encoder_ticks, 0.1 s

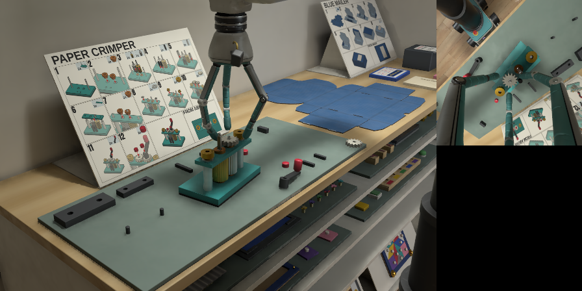R joints 70 24 -93 116 68 -89 73, 448 31 125, 1 0 -100, 94 35 1, 54, tips 0 -33 199, 29 17 199, -29 17 199. Torso joints 503. Base. Camera -152 692 485, 63 -66 -40, -72 -69 -1
2845,2316,995,3366,2823,1037,2875,54,0,-33,199,29,17,199,-29,17,199,503,0,0,2048

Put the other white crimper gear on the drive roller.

2875,2376,1007,3436,2859,1024,2803,54,0,-33,199,29,17,200,-29,17,199,503,0,0,2048
